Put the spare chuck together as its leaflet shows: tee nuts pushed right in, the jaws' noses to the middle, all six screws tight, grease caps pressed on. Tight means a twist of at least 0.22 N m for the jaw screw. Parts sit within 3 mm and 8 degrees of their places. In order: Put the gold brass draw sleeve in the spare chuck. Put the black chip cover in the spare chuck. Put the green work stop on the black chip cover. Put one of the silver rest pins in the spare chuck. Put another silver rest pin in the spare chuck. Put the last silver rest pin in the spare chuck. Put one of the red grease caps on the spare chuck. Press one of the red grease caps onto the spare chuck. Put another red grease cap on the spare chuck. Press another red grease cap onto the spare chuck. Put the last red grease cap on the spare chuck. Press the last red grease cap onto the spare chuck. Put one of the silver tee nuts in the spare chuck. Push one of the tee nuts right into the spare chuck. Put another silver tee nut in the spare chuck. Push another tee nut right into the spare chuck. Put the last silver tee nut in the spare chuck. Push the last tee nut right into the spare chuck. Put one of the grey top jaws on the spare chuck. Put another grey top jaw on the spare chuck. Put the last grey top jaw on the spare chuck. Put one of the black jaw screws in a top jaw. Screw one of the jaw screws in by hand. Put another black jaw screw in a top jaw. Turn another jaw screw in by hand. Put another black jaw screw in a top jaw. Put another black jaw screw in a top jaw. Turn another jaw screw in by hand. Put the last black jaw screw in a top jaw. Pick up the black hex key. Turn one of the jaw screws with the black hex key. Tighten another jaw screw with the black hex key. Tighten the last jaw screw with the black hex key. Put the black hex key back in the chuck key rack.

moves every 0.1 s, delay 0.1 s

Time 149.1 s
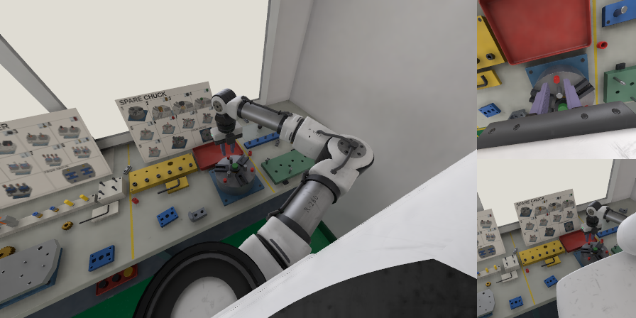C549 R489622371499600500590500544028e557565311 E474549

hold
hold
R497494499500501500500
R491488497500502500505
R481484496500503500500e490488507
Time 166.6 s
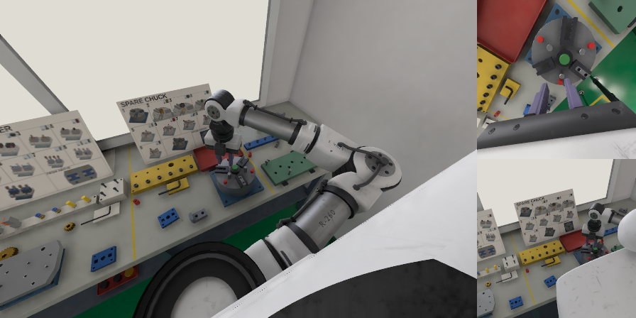C549 R487614351500600500595500470028e563565303 E474549

R491499513500511500500
R494500507500506500500
R498500503
hold
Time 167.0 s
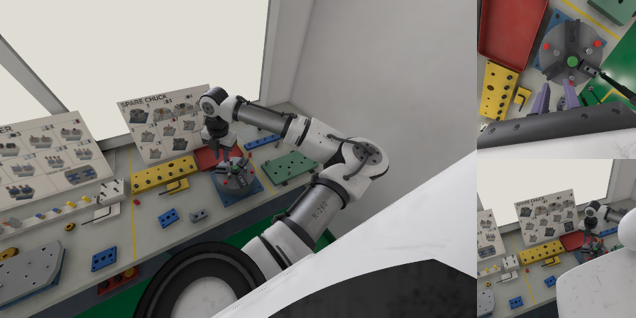C549 R484614354500600501591500460026e560564307 E474549

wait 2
B500499500
R500500500500501500500 B501496500
B502491500
R500500501 B504486500
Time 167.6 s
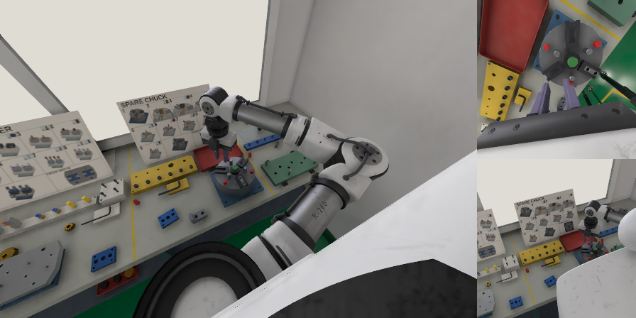C549 R484614354500600501591500459026e561564307 E474549

B505482500
B506478500
B506474500
B507470500
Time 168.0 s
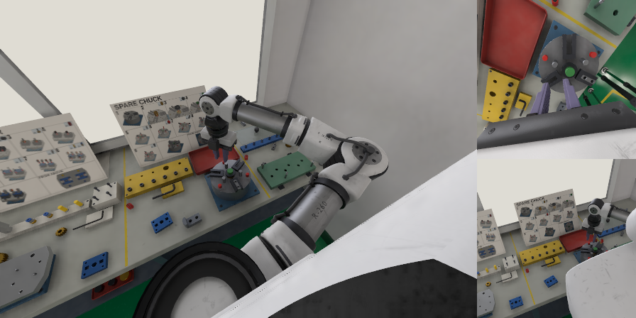C549 R484614355500600501591500459026e562564308 E474549

B508467500
B509464500
B510462500
B511459500
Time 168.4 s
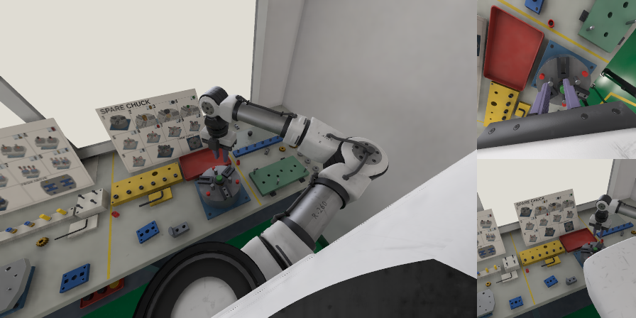C549 R484614355500600501591500459026e562564308 E474549

B511457500
B511456500
B511456500
B512455500
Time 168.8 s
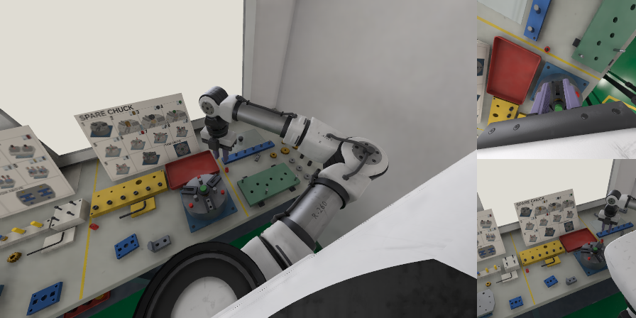C549 R484614354500600501591500459026e562564308 E474549

B512455500
B511455500
B511457500
B511458500
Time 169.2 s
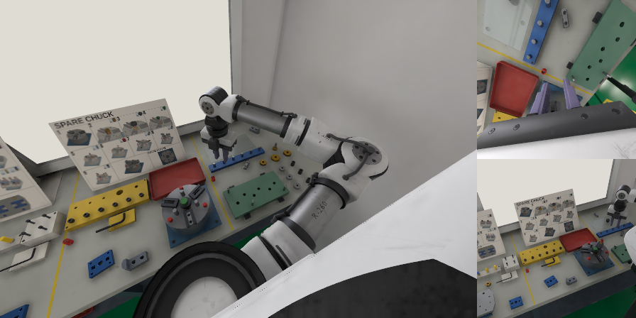C549 R484614354500600501591500459026e562564308 E474549

B510460499
B509463500
B509466500
B508469500
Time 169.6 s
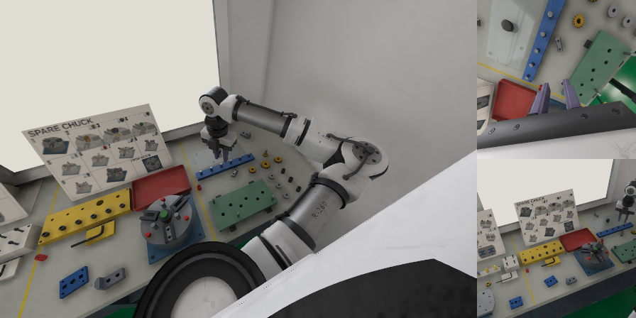C549 R484614354500600501591500459026e561564308 E474549

B507472500
B506476500
B505480500
B504485500
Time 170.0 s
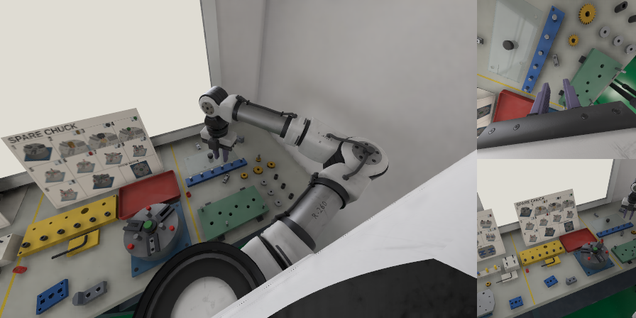C549 R484614354500600501591500459026e561564307 E474549

B503489500
B502494500
hold
hold
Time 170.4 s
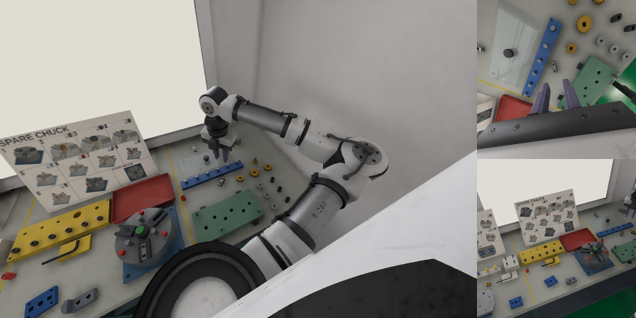C549 R484614354500600501591500459026e560564307 E474549

R499506500
R500514501
R499524502
R498530502
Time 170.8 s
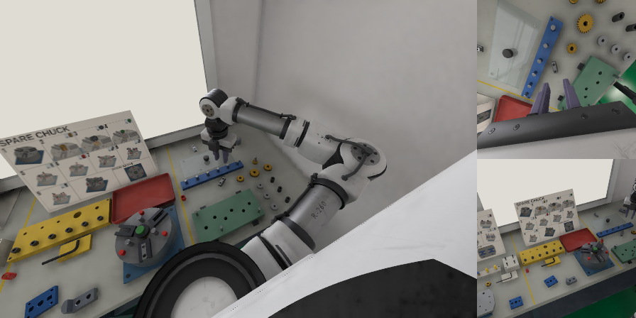C549 R484617355500600501591500459026e560567307 E474549

R498533502
R498533503e499514502
R498533503
R498530502
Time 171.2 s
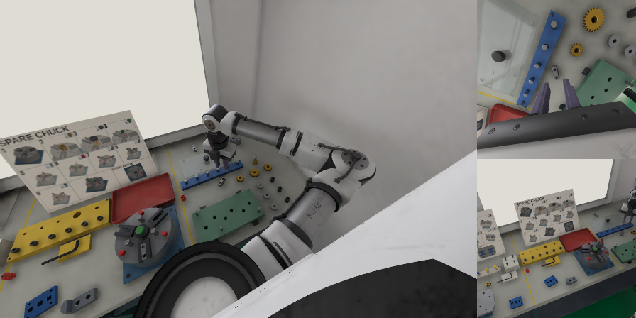C549 R483630356500600501591500459026e560572309 E474549

R498522502
R499514501
R500506500
R500502500
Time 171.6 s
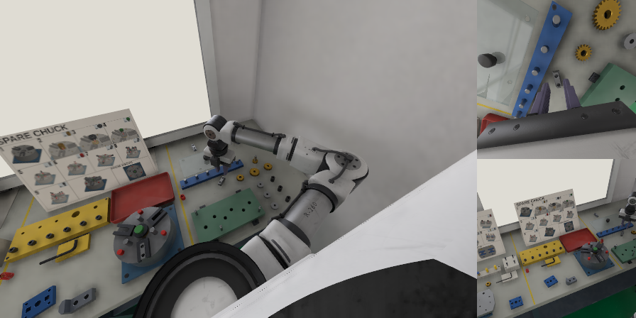C549 R482638356500600501591500459026e559576309 E474549

hold
hold
R500507501500500500496
R500513501
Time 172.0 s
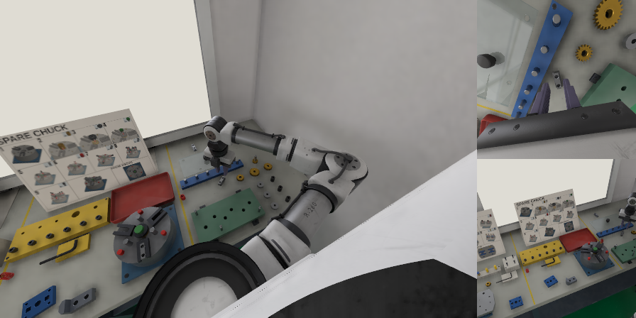C549 R482639357500600501591500459026e559577309 E474549

R500517501
R500517501
R500516500
R500513500
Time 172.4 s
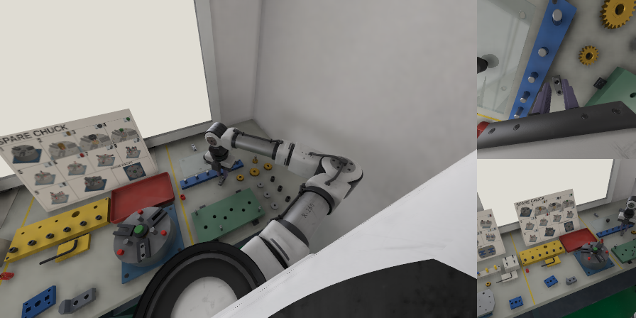C549 R482646357500600501591500459022e559581309 E474549

R500510500
R500508500
hold
R500502500
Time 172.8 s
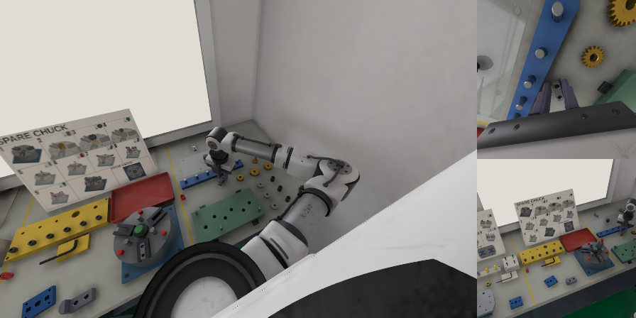C549 R482650357500600501591500459022e559583309 E474549

R500500500500500500478
hold
hold
hold
hold
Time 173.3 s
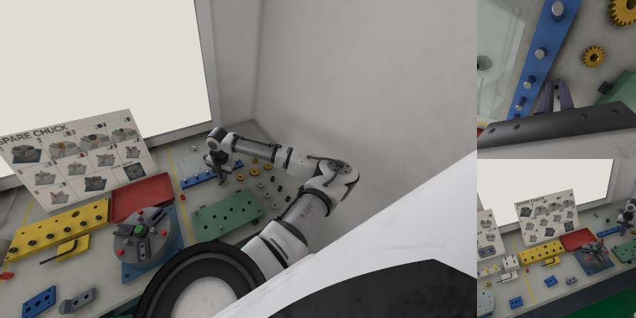C549 R482650357500600501591500459012e559583309 E474549

hold
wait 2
R500493500
R500486500e501490500
R500477500
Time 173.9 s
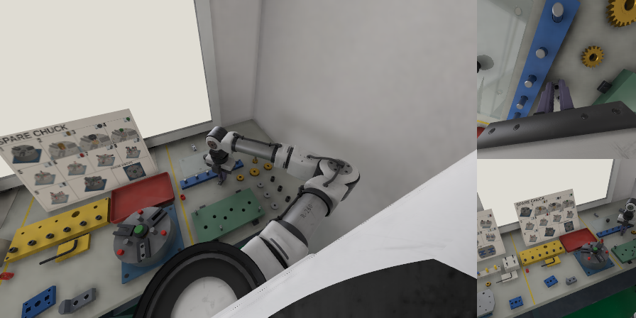C549 R482647357500600501591500459012e559581309 E474549

R499471499
R496470497
R493473494
R487478488500502500500e496486504
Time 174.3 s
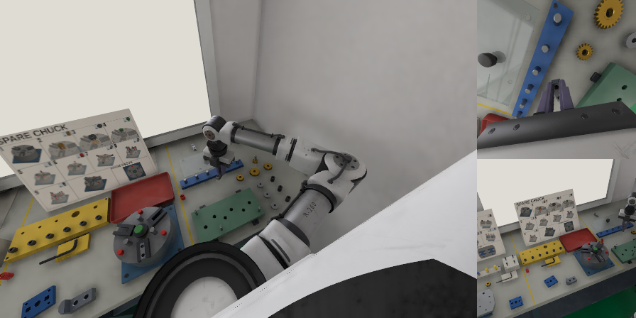C549 R481635356500600501591500459012e559575310 E474549

R481481483500504500500
R474485479500505500500
R470489475500505500500
R468491473500505500500e484492515
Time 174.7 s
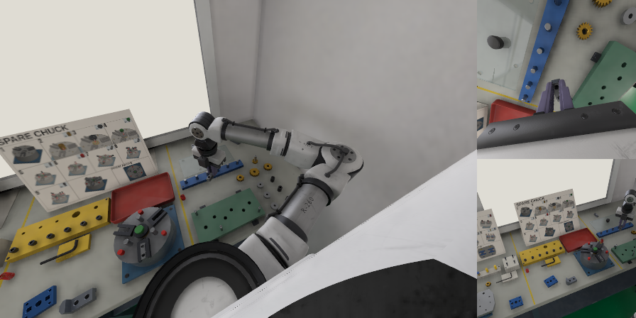C549 R471629347501600501588500453012e555572314 E474549

R468491472499505500500
R468491472499505500500
R469493473500505500500e478493516
R473497476500504501500
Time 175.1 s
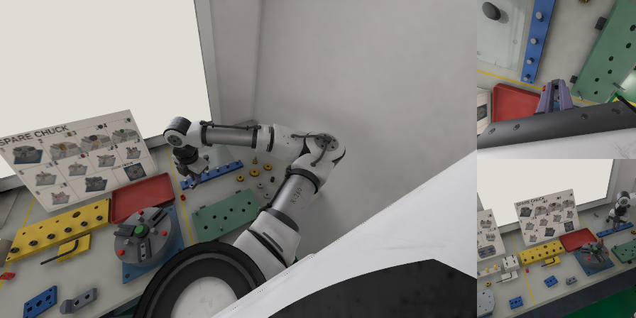C549 R457625336501600501584500446012e546568321 E474549

R478500480
R481502483
R483505484
R485506485
